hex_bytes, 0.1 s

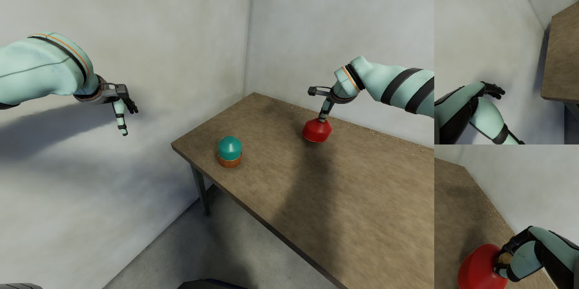R 377 321 457, 0 100 0, 56 0 83, 12, tips 13 23 104, 18 47 105, 3 50 105. L -265 235 351, 0 100 0, 18 0 -98, 81, tips 13 17 100, 18 -95 101, 3 -96 102. Base. Head 12 32. Camera 435, -3 70 72, 100 4 0

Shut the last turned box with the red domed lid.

800800800800800800FFF8008008008008008008008008008008008008008008000008008008008008008008008008008047FD7FD800800
